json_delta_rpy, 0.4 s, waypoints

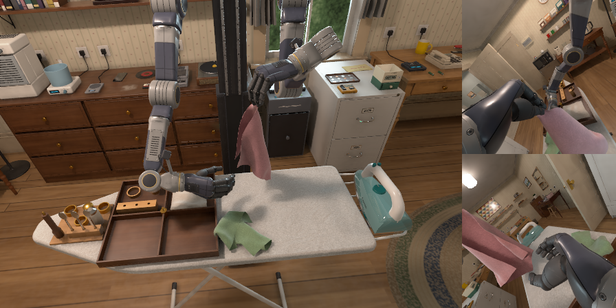R 463 -73 1022, -60 77 -21, 79 62 0, 44, tips 15 17 124, 21 77 125, 4 76 125, -13 77 122, -27 79 109. L 402 35 1252, 7 -42 -91, -16 89 -43, 0, tips 13 -44 125, 22 -50 126, 4 -53 126, -13 -47 121, -27 -49 110. Base. Camera 1123 -77 1649, -77 3 -64, 8 100 -5

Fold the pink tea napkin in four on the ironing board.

{"right": {"position": {"x": -10.0, "y": 3.0, "z": 10.1}, "rotation": {"roll": 1.8, "pitch": 1.3, "yaw": 0.0}, "grip": 0.36, "thumb": {"thumb_x": 0.0, "thumb_y": 5.0, "thumb_z": 0.0}, "index": {"index_x": 0.0, "index_y": -5.0, "index_z": 0.0}, "middle": {"middle_x": 0.0, "middle_y": -5.0, "middle_z": 0.0}, "ring": {"ring_x": 0.0, "ring_y": -5.2, "ring_z": 0.0}, "little": {"little_x": 0.0, "little_y": -5.0, "little_z": 0.0}}, "left": {"position": {"x": 0.2, "y": 0.1, "z": -0.2}, "thumb": {"thumb_x": 4.6, "thumb_y": -22.2, "thumb_z": -8.1}, "index": {"index_x": -2.2, "index_y": 10.0, "index_z": -4.0}, "middle": {"middle_x": 0.6, "middle_y": 6.6, "middle_z": -3.0}, "ring": {"ring_x": 0.0, "ring_y": -0.4, "ring_z": 0.0}, "little": {"little_x": -0.4, "little_y": -0.4, "little_z": 0.0}}}
